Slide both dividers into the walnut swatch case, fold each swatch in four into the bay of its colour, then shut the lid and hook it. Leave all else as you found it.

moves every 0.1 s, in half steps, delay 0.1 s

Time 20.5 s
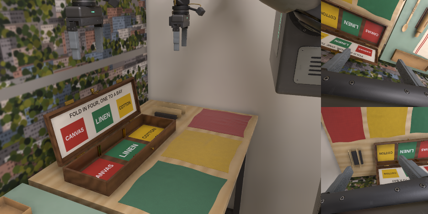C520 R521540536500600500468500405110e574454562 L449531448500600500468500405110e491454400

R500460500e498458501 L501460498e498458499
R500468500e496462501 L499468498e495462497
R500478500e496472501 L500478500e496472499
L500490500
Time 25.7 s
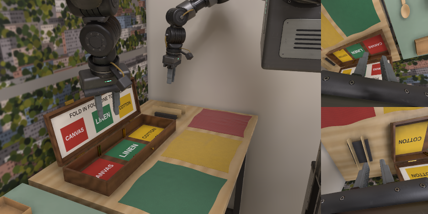C520 R511592568490599505460501408027e568488575 L469570412496594534406508466030e469473336

R498598551502504508500 L545578435514540506500e529588400
R497594547502504508500 L547578434514542506500
R497580540 L545576435515540508500e550586406
R497564532502502506500e495550489 L545574435515540508500
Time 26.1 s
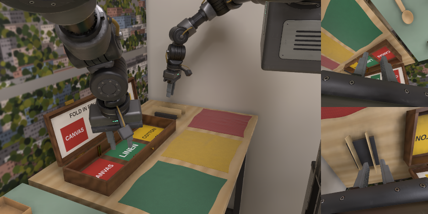C520 R511611578486599506458500409027e566500573 L478586399502590543400505494030e476490316

R497536518 L537564441515534508500
R500514506 L529550456512526507500
L518528476507516504500
L508510491
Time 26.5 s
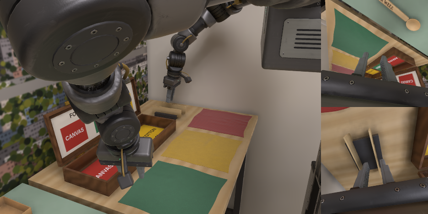C520 R511616580484599507458500409027e566504572 L484597390507587549401501514030e484499306

hold
hold
hold
R501528496
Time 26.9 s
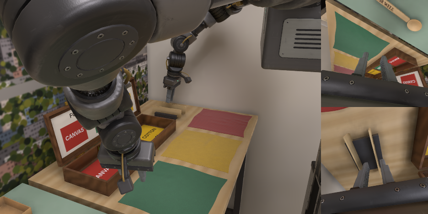C520 R511616580484599507458500409027e566504572 L484597390507587549401500514030e484499306

R500556494 L500500500
R500570494502498499500
R499560498
R500538500
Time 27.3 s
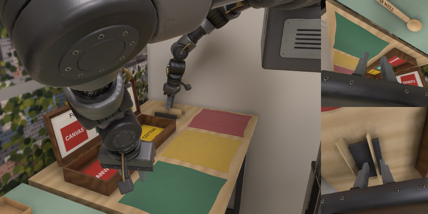C520 R511628579484598507458500409027e563513568 L484597390507587549401500514030e484499306

hold
hold
hold
R500500500500500500474
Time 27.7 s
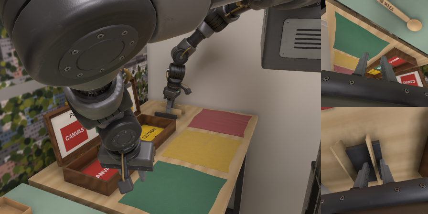C520 R511630579484598508458500409027e562514567 L484597390507587549401500514030e484499306

hold
R500500500
hold
hold
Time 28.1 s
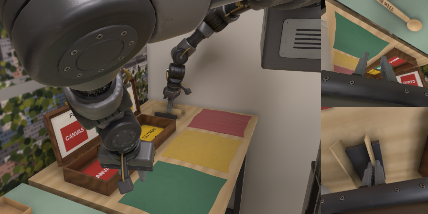C520 R511630579484598507458500409003e562514567 L484597390507587549401500514030e484499306

hold
hold
hold
R501474502
R500448500e509458518
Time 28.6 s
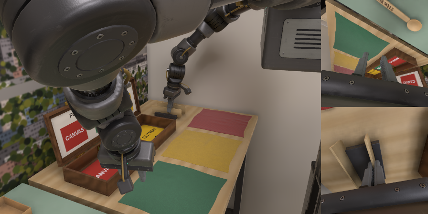C520 R511628579484598507458500409003e563513568 L484597390507587549401500514030e484499306

R498424492
R492422479
R476440447
R460466414498500499500
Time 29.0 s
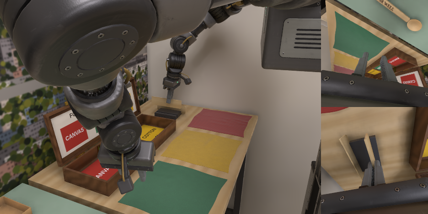C520 R509614575484598508458500409003e565503572 L485597390507587549401500514030e484499306

R451490391e443500475
R449500390499502498500
R451502389
R451502391499500498500
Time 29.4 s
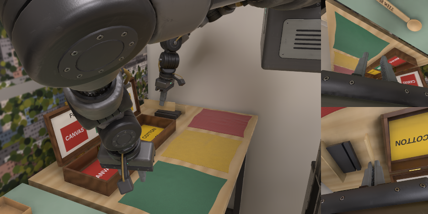C520 R499613553485599507457500410003e553505566 L484597390507587549401501514030e484499306

R453502389e429516448
R451502391e427512442
R451502391499502498500e427514436
R451504391e430516431
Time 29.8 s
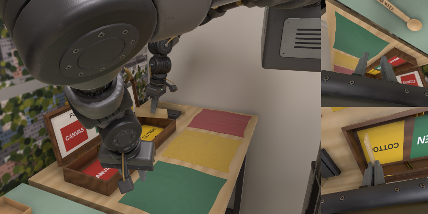C520 R489614530486599507457501410003e539508554 L484597390507587549401500514030e484499306

R451502389e435518427
R451502389e438516422
R454502393e440514417
R451502391498500499500e443514411
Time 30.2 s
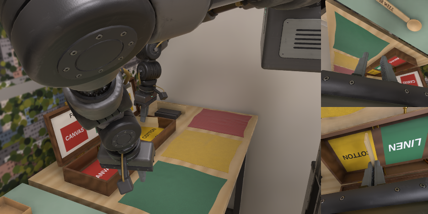C520 R479614508487599507457500410003e526511538 L484597390507587549401500514030e484499306

R451502391e447514405
R451502391e452512399
R451502391e456512392
R455502395500502500500
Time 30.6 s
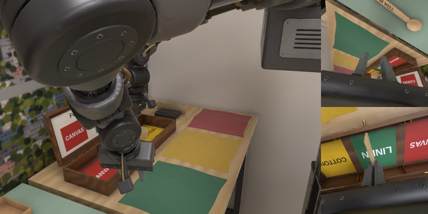C520 R469615486488599506457500410003e516514517 L484597390507587549401500514030e484499306

R460500407e477522400
R468500428e487520420
R482500461
hold
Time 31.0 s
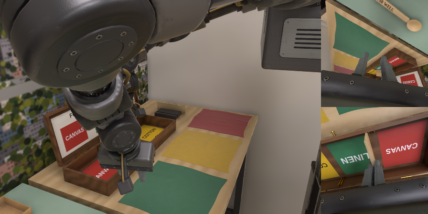C520 R463615471488599506456500410003e512517501 L484597390507587550401500514030e484499306

hold
R501500502
hold
R499502498
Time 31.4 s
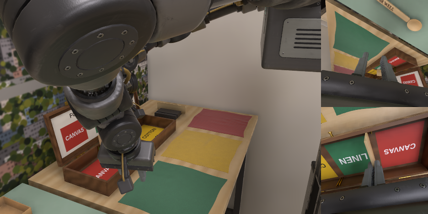C520 R463615471488599506456500410003e512517501 L484597390507587549401500514030e484499306

R499506498500502500500
R499510498
R500514500500502500500
R499514502
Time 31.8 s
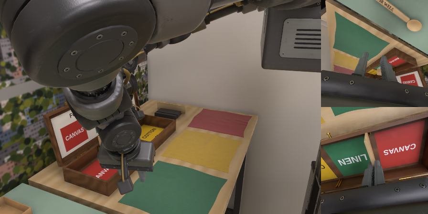C520 R463617470488599506455500411003e513518499 L484597390507587549401500514030e484499306

R497510503
R496508501501500504500
R500512500504500507500
R502520501504500507500
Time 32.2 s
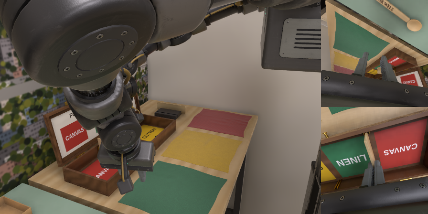C520 R462619470486599507455500411003e513520499 L484597390507587550401500514030e484499306

R502528501
R502534499
R506542498
R506536498
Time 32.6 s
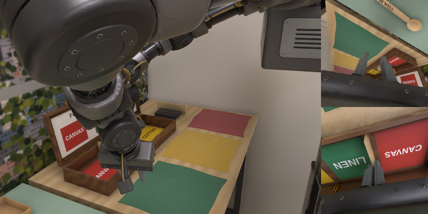C520 R462625471484598508455500411003e514524497 L484597390507587549401500514030e484499306

R504532499
R504526499
hold
hold
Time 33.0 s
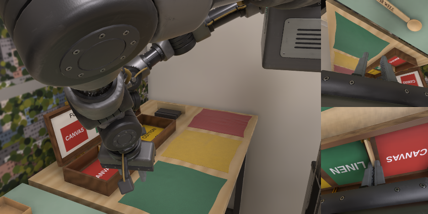C520 R462629471483598509455500411003e516527494 L485597390507587550401500514030e484499306

hold
hold
R502504499499500498521
hold
hold
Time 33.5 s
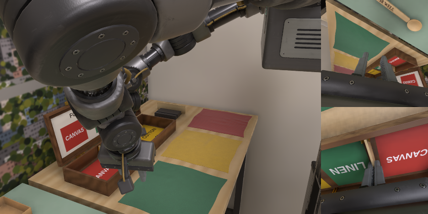C520 R463630470483598509455500411014e516527494 L485597390507587549401500514030e484499306

hold
R502486499
R502462499
R502438506
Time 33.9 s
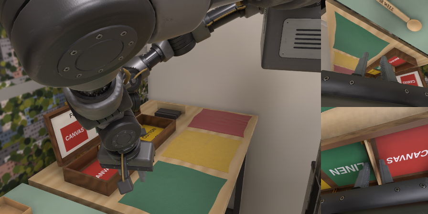C520 R463628470484598508455500411024e515525496 L484597390507587550401500514030e484499306

R506424513
R515434535499500498503
R530460566
R542484592
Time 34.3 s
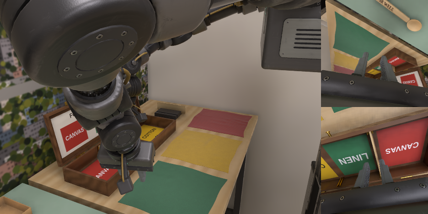C520 R465615475484598508455500411027e515518510 L484597390507587550401500514030e484499306

R547498603
R545502605
R547502603
R546502601500498500500
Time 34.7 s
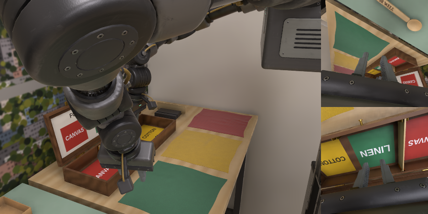C520 R474614496484598508455500411027e524518531 L484597390507587549401500514030e484499306

R546502599e554486584
R549502602e557484581
R547502603e560484576
R547502603e562486569
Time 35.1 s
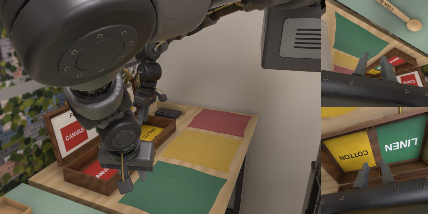C520 R483614516484598508456500410027e535515548 L484597390507587550401500514030e484499306

R544502602499498498500e562486563
R544502602e565486558
R546502601e566486554
R546502601e567486549
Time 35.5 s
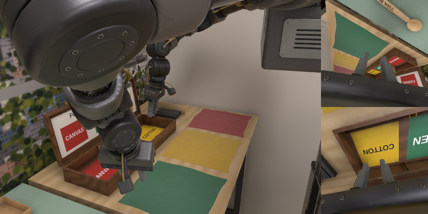C520 R492615537485598508457500410027e548512560 L484597390507587549401500514030e484499306

R546502601e563484544
R547502603e559484539
R544500602500498500500e560484535
R546502601e557488529
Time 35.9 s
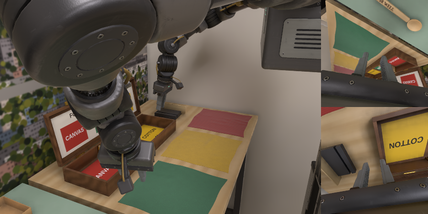C520 R501615558485599508457500410027e560509568 L484597390507587549401500514030e484499306

R547502603e551488525
R546502601e545490520
R544502602e538492516
R544502593
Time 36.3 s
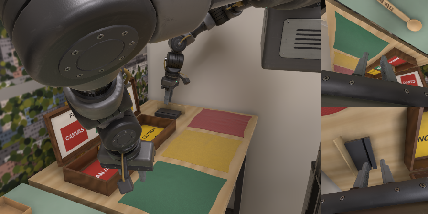C520 R510616579485599507458500409027e570507573 L484597390507587549401500514030e484499306

R535500575500498500500
R523500551
R511500524
hold
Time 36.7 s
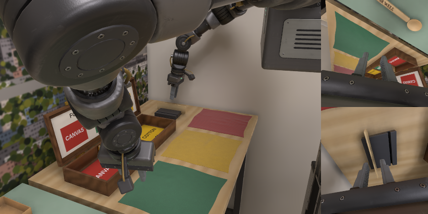C520 R517616592485599507458500409027e573507574 L484597390507587549401500514030e484499306

hold
R500500500
hold
R502516499
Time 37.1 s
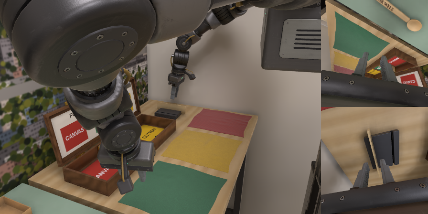C520 R517616593485599507458500409027e573507574 L484597390507587549401500514030e484499306

R503542497500502500500
R503562497
R500564500
R500550500
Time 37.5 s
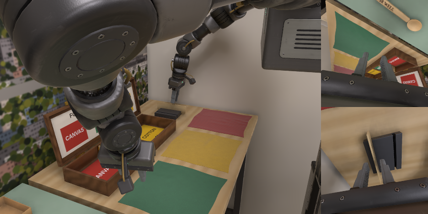C520 R517625592485599507458500409027e570515570 L484597390507587549401500514030e484499306

R500524500
hold
hold
R502500499500500500473
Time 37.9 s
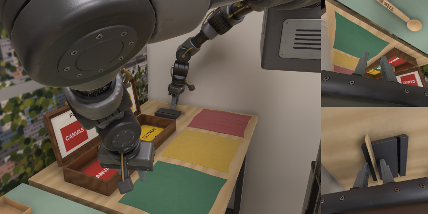C520 R517630592485599507458500409027e569517569 L484597390507587549401500514030e484499306

hold
R500500500
hold
hold
